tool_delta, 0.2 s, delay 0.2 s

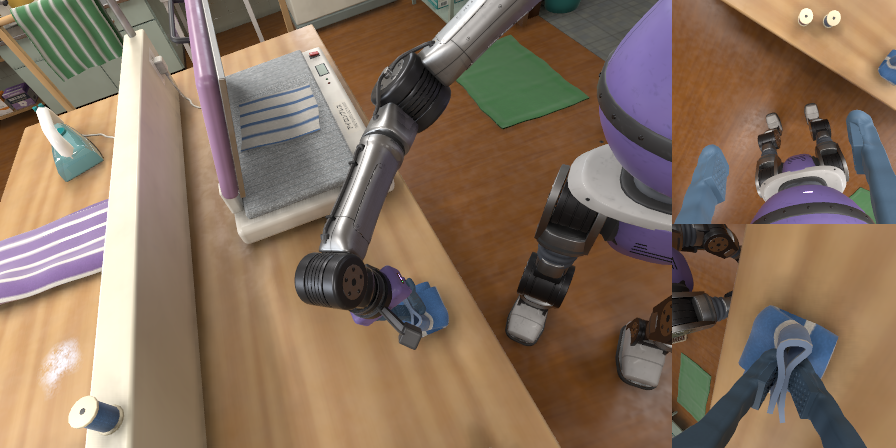R 0 611 271, 45 88 17, -82 48 -31, 5. L 261 266 75, 0 100 0, -88 0 47, 100. Camera 657, -16 79 59, 98 20 0

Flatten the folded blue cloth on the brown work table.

R500500500500500500539
